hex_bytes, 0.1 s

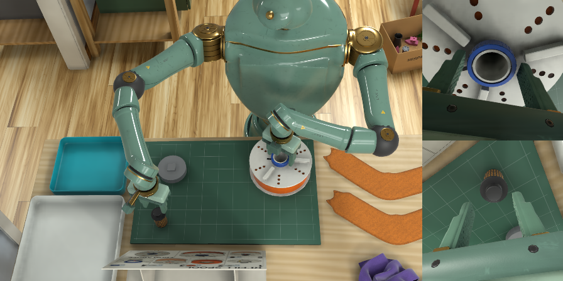R -292 1436 714, 0 100 0, -93 0 36, 50. L 95 1480 895, 1 100 1, 80 0 -59, 68. Base. Camera 1571, -7 83 55, 100 9 0

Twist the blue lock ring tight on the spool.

8008008008008008008B97FE80480680180279C626800800800
